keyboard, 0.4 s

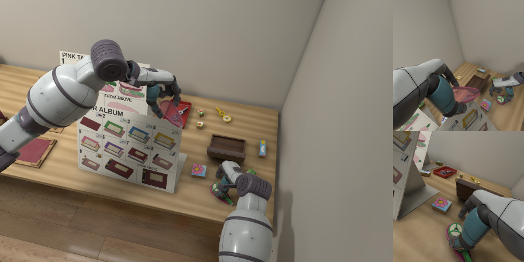R 100 978 496, -34 94 2, 5 0 100, 40, tips 22 14 153, 21 96 155, 9 55 92. L -85 658 607, 19 97 -18, -69 1 -72, 31, tips 21 -22 153, 22 -91 155, 8 -56 78. Base. Camera 1007, 1 79 61, 100 -1 0

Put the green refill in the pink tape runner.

R> a1 r30 s3 e1 x3 thumb 1 7 0 L> d18 f21 s23 x15
